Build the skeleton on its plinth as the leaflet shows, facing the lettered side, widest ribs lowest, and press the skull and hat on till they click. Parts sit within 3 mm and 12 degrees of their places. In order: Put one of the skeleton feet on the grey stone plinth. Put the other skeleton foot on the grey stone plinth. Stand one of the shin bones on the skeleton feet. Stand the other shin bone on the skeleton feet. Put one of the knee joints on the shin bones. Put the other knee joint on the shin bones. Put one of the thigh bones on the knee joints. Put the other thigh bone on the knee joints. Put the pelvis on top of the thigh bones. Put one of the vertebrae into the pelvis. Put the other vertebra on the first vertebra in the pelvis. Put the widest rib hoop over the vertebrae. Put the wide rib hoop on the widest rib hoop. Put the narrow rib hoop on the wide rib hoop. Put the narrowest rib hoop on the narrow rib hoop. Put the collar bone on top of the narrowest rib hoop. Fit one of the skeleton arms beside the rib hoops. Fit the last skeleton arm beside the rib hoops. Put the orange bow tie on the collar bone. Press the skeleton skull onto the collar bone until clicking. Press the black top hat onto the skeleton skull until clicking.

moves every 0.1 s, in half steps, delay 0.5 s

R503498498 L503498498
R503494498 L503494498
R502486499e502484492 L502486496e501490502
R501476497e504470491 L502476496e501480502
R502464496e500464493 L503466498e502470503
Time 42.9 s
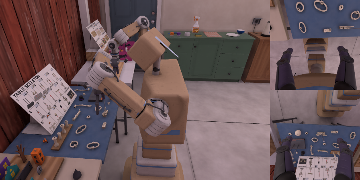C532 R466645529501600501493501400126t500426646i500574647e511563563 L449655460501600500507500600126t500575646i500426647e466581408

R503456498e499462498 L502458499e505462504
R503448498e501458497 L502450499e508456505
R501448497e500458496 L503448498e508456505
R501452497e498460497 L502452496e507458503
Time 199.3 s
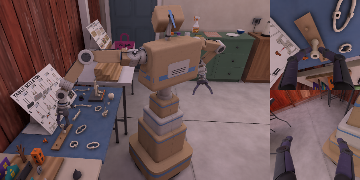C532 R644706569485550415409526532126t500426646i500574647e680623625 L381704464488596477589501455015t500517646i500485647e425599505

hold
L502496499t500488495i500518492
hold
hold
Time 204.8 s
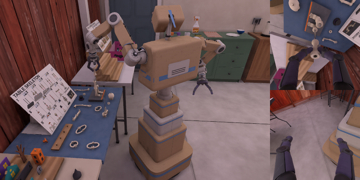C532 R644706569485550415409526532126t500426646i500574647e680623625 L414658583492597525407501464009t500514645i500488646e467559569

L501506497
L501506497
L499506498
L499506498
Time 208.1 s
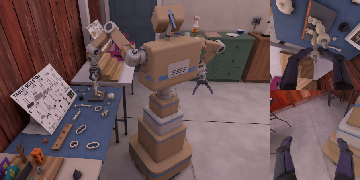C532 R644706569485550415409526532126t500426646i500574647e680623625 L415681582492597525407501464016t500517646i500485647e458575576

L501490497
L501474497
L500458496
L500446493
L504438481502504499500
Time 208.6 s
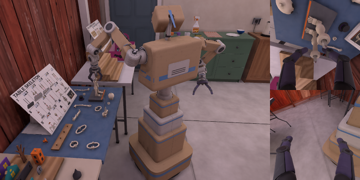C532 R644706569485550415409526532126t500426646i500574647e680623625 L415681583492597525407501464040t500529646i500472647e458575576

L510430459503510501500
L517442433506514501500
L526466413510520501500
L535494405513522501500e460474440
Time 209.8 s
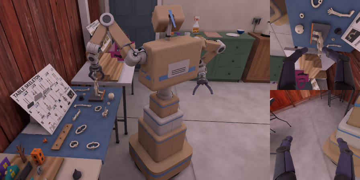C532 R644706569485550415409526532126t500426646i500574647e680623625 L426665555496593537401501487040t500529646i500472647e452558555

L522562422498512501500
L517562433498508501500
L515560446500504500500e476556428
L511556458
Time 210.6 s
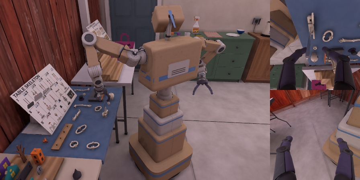C532 R644706569485550415409526532126t500426646i500574647e680623625 L440693519505594535401501511040t500529646i500472647e426585521

L502510499
L502504499
L502500499
hold
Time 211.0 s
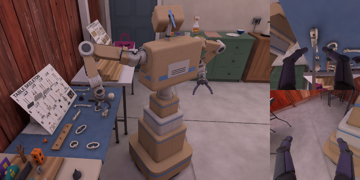C532 R644706569485550415409526532126t500426646i500574647e680623625 L441703514505593535401501512040t500529646i500472647e425592514

hold
hold
hold
L503498501
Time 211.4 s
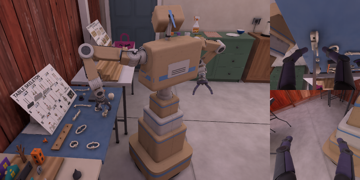C532 R644706569485550415409526532126t500426646i500574647e680623625 L441706514505594535401501512040t500529646i500472647e425594512

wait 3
L503510501
L503520501
L502526499498500501500
L502524499
L502518499
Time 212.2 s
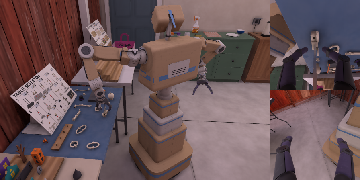C532 R644706569485550415409526532126t500426646i500574647e680623625 L442706514505594535401501512040t500529646i500472647e424594512

L501514497
L501510497
L502506499
hold
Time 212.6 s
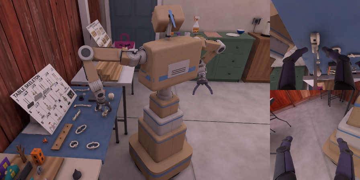C532 R644706569485550415409526532126t500426646i500574647e680623625 L442710514505594535401501512040t500529646i500472647e424596510

hold
hold
L499498498t500496500i500505500
L498500497
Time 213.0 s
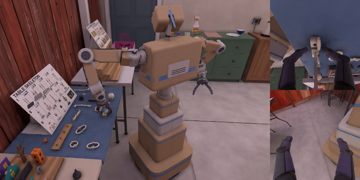C532 R644706569485550415409526532126t500426646i500574647e680623625 L442714514505594534401501512040t500529646i500472647e425599507

Lt500496500i500505500
Lt500496500i500505500
Lt500496500i500505500
Lt500496500i500505500
Lt500496500i500505500
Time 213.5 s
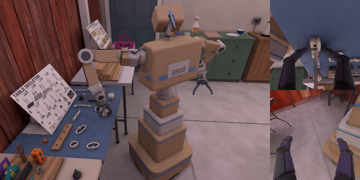C532 R644706569485550415409526532126t500426646i500574647e680623625 L442715514505594534401501512036t500527646i500474647e425599507

Lt500496500i500505500
Lt500496500i500505500
Lt500496501i500506500
L502496499t500497499i500507498
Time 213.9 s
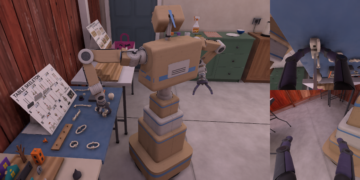C532 R644706569485550415409526532126t500426646i500574647e680623625 L442715514505594534401501512025t500522646i500480647e425599507

L500484500t500491496i500516493
L500470504t500484492i500524487
L497452518t500483492i500524487
L492436533501498502500t500482493i500525488
L489428550t500483493
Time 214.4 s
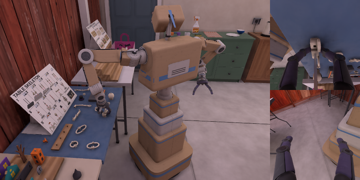C532 R644706569485550415409526532126t500426646i500574647e680623625 L442715514505594534401501512017t500518646i500484647e425599507

L485424563502498499500
L484424569502498499500
L482426570500498500500
L482426573500498500500
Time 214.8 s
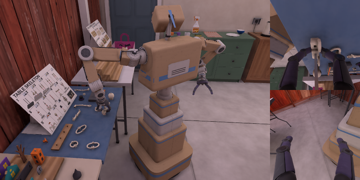C532 R644706568485550415409526532126t500426646i500574647e680623625 L441707517504594534401500511014t500517645i500486646e424592516

L480428574502496499500e562428570
L476432574502496499500e568436559
L473434574e570444555
L469434576502498499500e567454550
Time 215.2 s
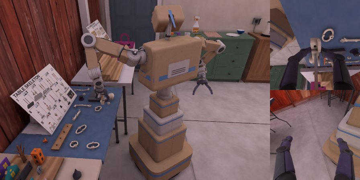C532 R644706569485550415409526531126t500426646i500574647e680623625 L438693529503594534400500510014t500516646i500486646e428580530

L466438578e560464540
L462448578503498501500e547478530
L456454577501496502500e535488523
L456468570
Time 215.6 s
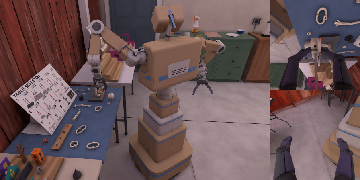C532 R644706569485550415409526532126t500426646i500574647e680623625 L433678545503594534400500507014t500516646i500486646e442564546

L457482563503498501500
L466496547503498501500
L475506532503498501500
L486510516
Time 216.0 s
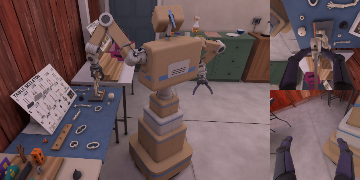C532 R644706569485550415409526532126t500426646i500574647e680623625 L425665563502594534400500506014t500516646i500486646e455556556

L494514506
L497512499501498502500
L498508497
L501504497
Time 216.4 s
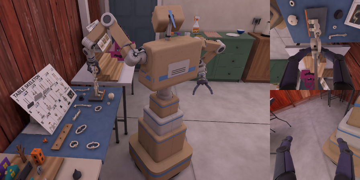C532 R644706569485550415409526532126t500426646i500574647e680623625 L417661577502594534400500504014t500516646i500486646e457558559

hold
hold
hold
hold
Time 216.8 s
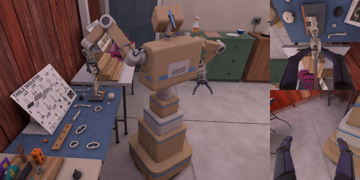C532 R644706569485550415409526532126t500426646i500574647e680623625 L414664579501594535400500503014t500516646i500486646e455560560

hold
L500498496
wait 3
L499502491499500498500
L499506484497500499500
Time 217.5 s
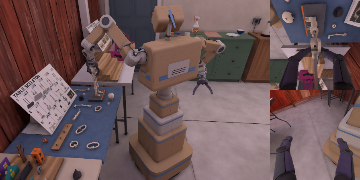C532 R644706569485550415409526532126t500426646i500574647e680623625 L415664579501594535400500503014t500516646i500486646e454561561

L500508486
L502508492
L501506494
hold
L501502497
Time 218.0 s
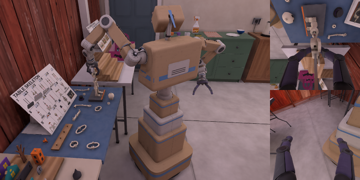C532 R644706569485550415409526532126t500426646i500574647e680623625 L414665578501594535400500503014t500516646i500486646e454561560

L501504497
L501506497
L499506498
L499504498
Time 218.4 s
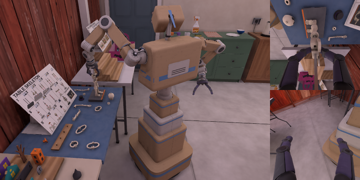C532 R644706569485550415409526532126t500426646i500574647e680623625 L415667577501594534400500503014t500516646i500486646e453562561

L501504497
hold
hold
hold
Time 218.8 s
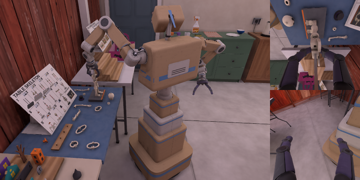C532 R644706569485550415409526532126t500426646i500574647e680623625 L415668577501594534400500503014t500516646i500486646e452563561

L501506497
L501514497
L501512497
L501508497
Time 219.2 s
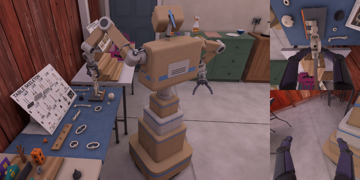C532 R644706569485550415409526532126t500426646i500574647e680623625 L415669577501594534400500503014t500516646i500486646e452564561

hold
hold
Lt500482492i500524489
hold
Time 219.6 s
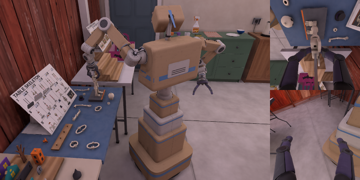C532 R644706569485550415409526532126t500426646i500574647e680623625 L415672577501594534400500503014t500516646i500486646e451565562

Lt500487494i500518492
Lt500495498i500507498
Lt500501500i500499500
Lt500503500i500497500
Lt500505500i500495500
Lt500511500i500488500
Lt500508500i500490500
Lt500504500
L500498496i500498500
L499498484
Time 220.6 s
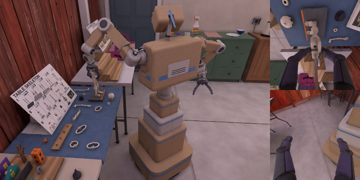C532 R644706569485550415409526532126t500426646i500574647e680623625 L415672577501594534400500503018t500519646i500484647e451566562

L500496469
L498496459
L492500453
L484506448e472504466
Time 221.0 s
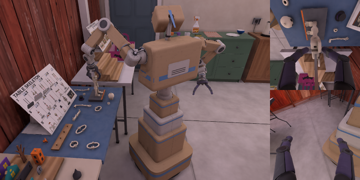C532 R644706569485550415409526532126t500426646i500574647e680623625 L415672576501594534400500503037t500528646i500474647e450566562

L473512446502500499500
L458526444504494500500
L446538447510490501500
L434550463514484500500
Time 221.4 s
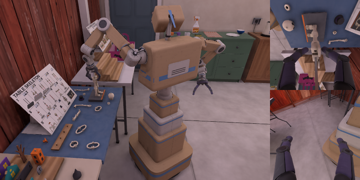C532 R644706569485550415409526532126t500426646i500574647e680623625 L414672570501594534400500503037t500527646i500473647e448565558

L432558489515480502500
L438562525511476503500
L448558556507474503500
L457552579501476502500e495558545
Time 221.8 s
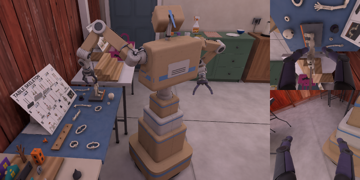C532 R644706569485550415409526532126t500426646i500574647e680623625 L409676560501594535400500501037t500527646i500473647e441568551

L464546586497478502500e510562576
L473542585496482500500e517566579
L480536574498486501500e520562566
L487530555e516552544
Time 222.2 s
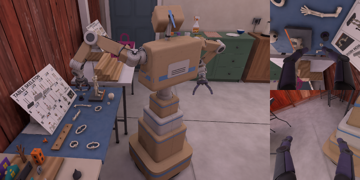C532 R644706568485550415409526532126t500426646i500574647e680623625 L394688557496590544401501488037t500527646i500474647e429582540

L494522536e510540527
L498516520e507528515
L499512510e504524510
L501510502e504518507
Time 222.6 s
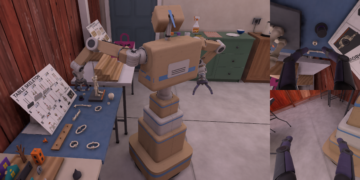C532 R644706569485550415409526532126t500426646i500574647e680623625 L385701576489590541404501471037t500527646i500474647e431599555

L501506502e503514505
L502502499e503510505
hold
hold
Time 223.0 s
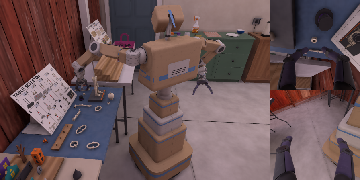C532 R644706569485550415409526532126t500426646i500574647e680623625 L383705583487590541405500469037t500527646i500474647e432604558

hold
L502510499
L502522499
L502526499e501536502
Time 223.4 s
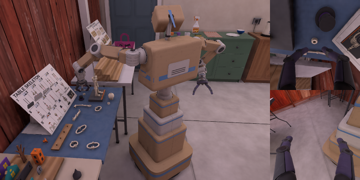C532 R644706569485550415409526532126t500426646i500574647e680623625 L383707584487590541405500469037t500527646i500474647e433607560

L500524500e505538504
L502520499e504532502
L501514497e502524499
L502508499e500518500
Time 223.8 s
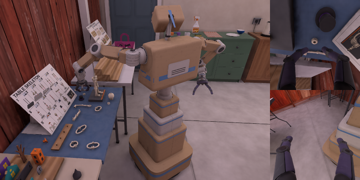C532 R644706569485550415409526532126t500426646i500574647e680623625 L383709584487590541405500469037t500527646i500474647e433610559

L502506499e501516502
L501502497500500500500
hold
hold
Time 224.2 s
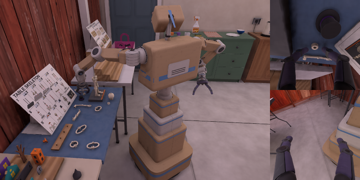C532 R644706569485550415409526532126t500426646i500574647e680623625 L383714584487590541405500469037t500527646i500474647e434615560

Lt500496500i500504500
hold
L501502497t500496500
Lt500496500i500504500
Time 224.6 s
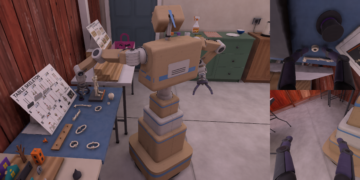C532 R644706569485550415409526532126t500426646i500574647e680623625 L383715584487590541405501469037t500527646i500474646e434618560

Lt500496500i500504500
Lt500496500
Lt500496500i500504500
Lt500496500i500504500
Lt500496500
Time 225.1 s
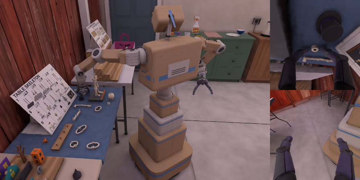C532 R644706569485550415409526532126t500426646i500574647e680623625 L383715584487590541405500469031t500524646i500476646e434618560

Lt500496500i500504500
Lt500495500
Li500504500
L504496500t500498499i500503499e503506505
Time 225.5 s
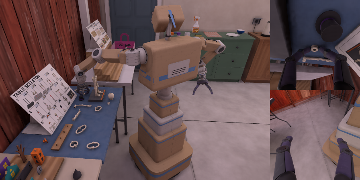C532 R644706569485550415409526532126t500426646i500574647e680623625 L383715584487590541405500469025t500521646i500479646e434618560

L504482500t500494497i500510496e508500514
L503456498t500491496i500515494e510482520
L503432498t500494498i500508497e507456519
L504416500t500496499i500507498
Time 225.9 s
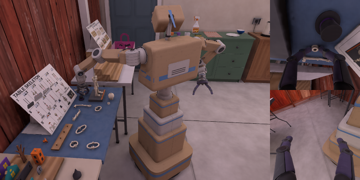C532 R644706569485550415409526532126t500426646i500574647e680623625 L383715584486590541405500469018t500518646i500483646e434618560

L510406501t500494498i500509497
L510396501t500493497i500510496
L512394500499506498500t500491497i500512496
L513394501499508498500t500490496i500514494e510416494
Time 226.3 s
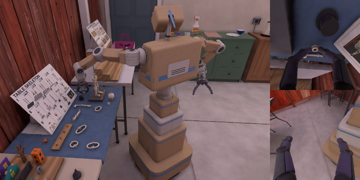C532 R644706569485550415409526532126t500426646i500574647e680623625 L383709584487590541405500469016t500517645i500485646e436616563

L513396501499510498500t500489496i500516494e511404479
L515392502499510498500t500490496e514404473
L517394501498512497500t500489496e519412469
L519394500498512497500e520420468
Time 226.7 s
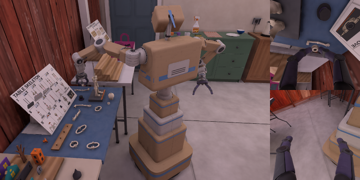C532 R644706569485550415409526531126t500426646i500574647e680623625 L385688584487590541405500469016t500517645i500484646e439601568

L522398501499512498500e525428468
L528400499499514498500e529432468
L536402497499516498500e534434464
L549414491500516500500e539438468
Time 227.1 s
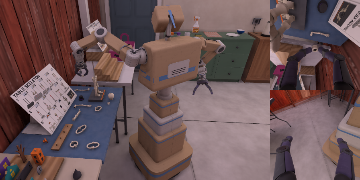C532 R644706569485550415409526532126t500426646i500574647e680623625 L388663585491591541403500477015t500516645i500485646e443577563

L563426484502518499500e550438471
L568446476502516499500e548448475
L562466471502514499500
L550482471502512499500
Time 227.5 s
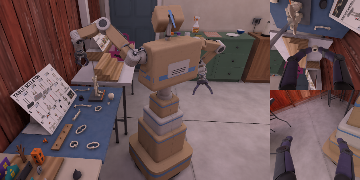C532 R644706569485550415409526532126t500426646i500574647e680623625 L393644585494591541401501485015t500516645i500485646e448565558

L536492475501510497500
L523498481
L515504486t500491497i500514495
L509506492t500495499i500509497
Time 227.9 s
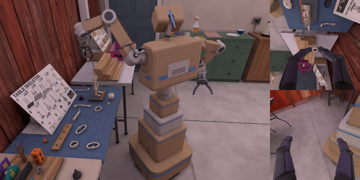C532 R644706569485550415409526531126t500426646i500574647e680623625 L407630581499590543400500497015t500516645i500485646e459551552

L504506495t500496499i500507498
L501506497
hold
hold
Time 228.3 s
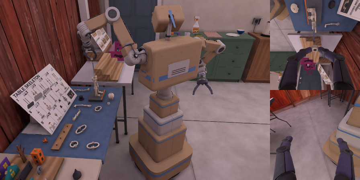C532 R644706569485550415409526532126t500426646i500574647e680623625 L414629577502590544400501502015t500516645i500484646e464548552

hold
L500500496
L497504495499500503500
L498506497
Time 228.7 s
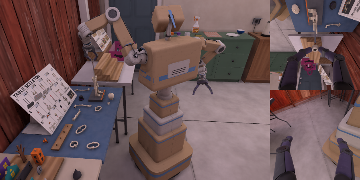C532 R644706569485550415409526532126t500426646i500574647e680623625 L415630577502590544400501502016t500517646i500484646e465548552

L501506497
L501504497
L501502497
L501504497
L499504498
L499506498
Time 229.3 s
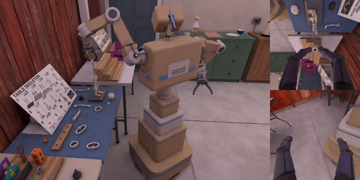C532 R644706569485550415409526532126t500426646i500574647e680623625 L414631576501590543400500502016t500517646i500484646e465549553

L501506497
L501506497
hold
L501502497
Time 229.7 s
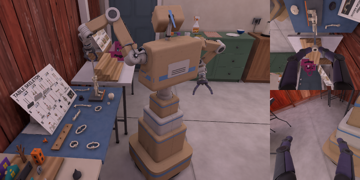C532 R644706569485550415409526532126t500426646i500574647e680623625 L415633576501590543400500502016t500517646i500484646e464549554

hold
hold
hold
L499512498502500499500
